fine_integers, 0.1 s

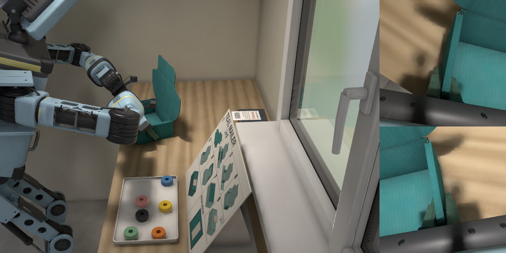R 521 -113 25, 53 1 -85, 2 -100 -1, 13. L 517 116 24, 52 1 -85, 1 -100 0, 9. Base. Camera 152 -1449 876, 32 80 -51, 93 -38 -2
52141,-11309,2501,-30096,-264,-8636,1261,51685,11592,2449,-30213,-164,-8470,865,0,0,0

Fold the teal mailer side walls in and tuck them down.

52402,-11507,1027,-30104,-265,-8927,1261,51895,11710,928,-30062,-181,-8857,412,-2,5,1
